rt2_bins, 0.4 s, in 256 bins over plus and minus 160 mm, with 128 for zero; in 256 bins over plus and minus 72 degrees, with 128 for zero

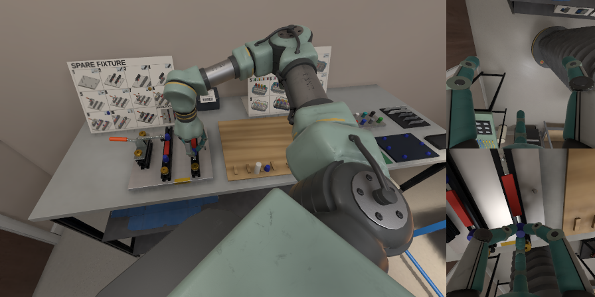R 446 -243 89, -1 0 -100, -97 -23 0, 13, tips 0 -15 146, 13 7 146, -12 7 146. L 307 333 323, 0 0 -100, 0 -100 0, 142, tips 0 82 147, 71 -41 147, -71 -41 147. Base. Head -43 49. Camera 82 -52 551, 48 -45 -75, -68 -74 0

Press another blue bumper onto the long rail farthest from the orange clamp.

0 128 128 120 128 128 128 255 128 128 128 128 128 128 128 128 128 128 128 128 128 128 128 0 128 128 128 128 128 128 128 128 128 128 128 128 128 128
